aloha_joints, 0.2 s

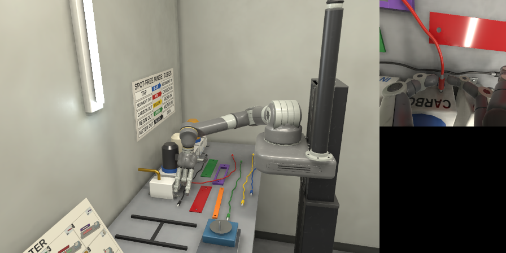R joints 77 105 79 119 -142 102 -80, 512 -107 834, 7 1 -100, -3 100 1, 17, tips 0 -22 157, 30 126 156, 0 18 160, -30 117 164. Torso joints 857. Base. Camera 131 1209 1570, 25 -92 -30, -97 -25 -3
[1.337, 1.828, 1.382, 2.071, -2.482, 1.783, -1.391, 0.11, 0.000, -0.022, 0.157, 0.030, 0.126, 0.156, 0.000, 0.018, 0.160, -0.030, 0.117, 0.164, 0.857, 0.000, 0.000, 0.000]

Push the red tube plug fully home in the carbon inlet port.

[1.337, 1.828, 1.382, 2.070, -2.482, 1.783, -1.391, 0.12, 0.000, -0.021, 0.158, 0.030, 0.126, 0.157, 0.000, 0.020, 0.160, -0.030, 0.121, 0.160, 0.857, 0.000, 0.000, 0.000]
